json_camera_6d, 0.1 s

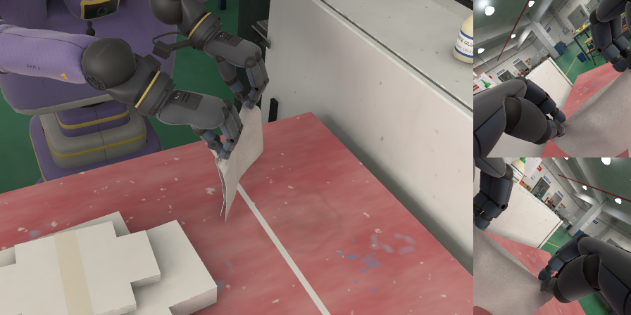R -18 -16 779, 34 74 58, 91 -10 -40, 0, tips 17 33 106, 26 41 107, 7 41 107. L 23 -99 876, 29 83 47, -87 3 49, 0, tips 17 -31 107, 26 -41 107, 7 -41 107. Camera 1451, 4 -76 -65
{"right": {"position": [-0.018, -0.016, 0.779], "rotation": [0.238, -0.666, 0.707, 0.911, -0.101, -0.401], "gripper": 0.000, "thumb": [0.017, 0.033, 0.106], "index": [0.026, 0.041, 0.107], "middle": [0.007, 0.041, 0.107]}, "left": {"position": [0.023, -0.099, 0.876], "rotation": [-0.400, 0.552, -0.732, -0.869, 0.025, 0.494], "gripper": 0.000, "thumb": [0.017, -0.031, 0.107], "index": [0.026, -0.041, 0.107], "middle": [0.007, -0.041, 0.107]}}

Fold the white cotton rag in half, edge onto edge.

{"right": {"position": [-0.019, -0.014, 0.777], "rotation": [0.240, -0.663, 0.709, 0.910, -0.100, -0.401], "gripper": 0.000, "thumb": [0.021, 0.065, 0.087], "index": [0.026, 0.019, 0.092], "middle": [0.007, 0.029, 0.100]}, "left": {"position": [0.023, -0.099, 0.877], "rotation": [-0.406, 0.554, -0.727, -0.867, 0.017, 0.497], "gripper": 0.000, "thumb": [0.022, -0.067, 0.087], "index": [0.026, -0.019, 0.091], "middle": [0.007, -0.028, 0.099]}}
